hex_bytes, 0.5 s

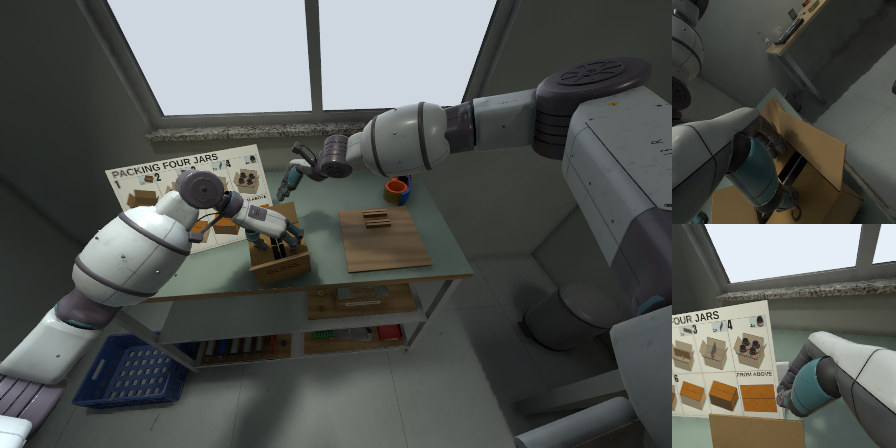R -173 488 608, -62 75 -23, -22 11 97, 0, tips 20 50 153, 25 64 155, 9 55 79. L -165 533 432, 4 98 19, -100 4 1, 59, tips 21 -19 153, 30 -99 154, 6 -99 154. Base. Head -14 46. Camera 1499, 0 72 70, 100 0 0

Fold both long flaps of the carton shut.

70A73C8DE800800800FFF80080080080080080080080080080080080080080080079B7FD80D804800800800800800800800800800800800
